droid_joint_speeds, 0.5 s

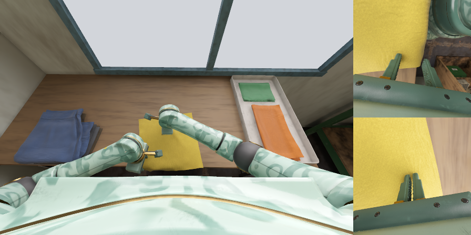R joints 33 1 -64 82 42 -92 -3, 419 60 798, 30 16 -94, 95 4 31, 5. L joints 14 37 -60 123 66 -117 4, 232 151 794, -3 1 -100, -98 19 3, 46. Torso joints 390. Base. Head 0 60. Camera 115 0 1410, 50 0 -87, 0 -100 0

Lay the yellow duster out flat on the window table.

[0.03, 0.00, 0.03, -0.05, 0.01, 0.02, -0.01, 0.93, 0.06, -0.03, 0.01, -0.06, 0.04, 0.00, -0.08, 0.58, 0.000, 0.000, 0.000, 0.000, 0.00, 0.00]
